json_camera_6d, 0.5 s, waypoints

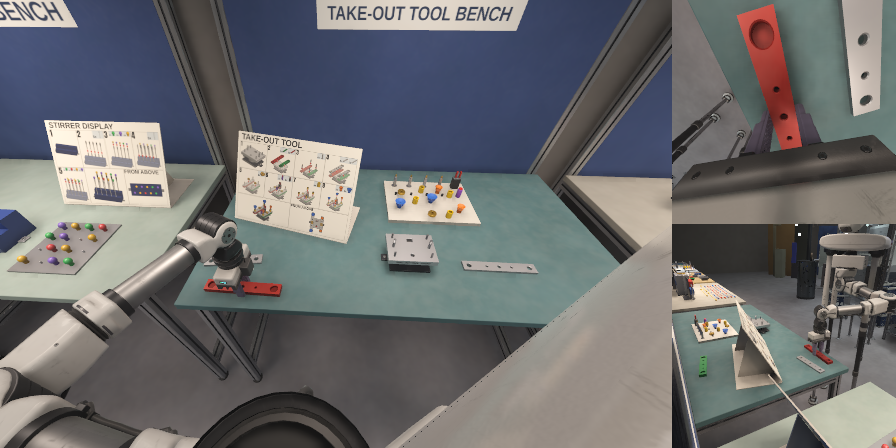R -257 173 701, 0 72 70, 8 -70 71, 32. Base. Camera 629, 0 -72 -70
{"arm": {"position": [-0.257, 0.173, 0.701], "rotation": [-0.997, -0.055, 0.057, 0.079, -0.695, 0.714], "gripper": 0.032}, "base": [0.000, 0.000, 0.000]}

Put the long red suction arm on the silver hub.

{"arm": {"position": [-0.191, 0.117, 0.669], "rotation": [-0.914, -0.283, 0.291, 0.406, -0.639, 0.654], "gripper": 0.000}, "base": [0.000, 0.000, 0.000]}
